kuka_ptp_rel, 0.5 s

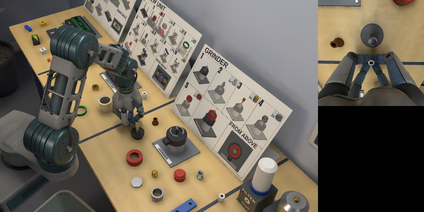R joints 84 -93 28 115 0 37 -108, 431 -107 829, 0 0 -100, -46 89 0, 14, tips 0 -15 158, 17 0 158, 0 18 158, -16 0 158. Torso joints 568. Base. Camera -221 -796 1845, 54 45 -71, 64 -77 0

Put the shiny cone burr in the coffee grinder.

PTP_REL {A1 -0.24, A2 0.66, A3 -3.80, A4 -0.28, A5 0.01, A6 4.07, A7 -0.43}
GRIP(0.0)
SET_thumb({thumb_x 0.0, thumb_y 6.7, thumb_z -3.6})
SET_index({index_x -9.9, index_y 0.0, index_z -5.9})
SET_middle({middle_x 0.0, middle_y -10.9, middle_z -5.8})
SET_ring({ring_x 10.4, ring_y 0.0, ring_z -5.9})
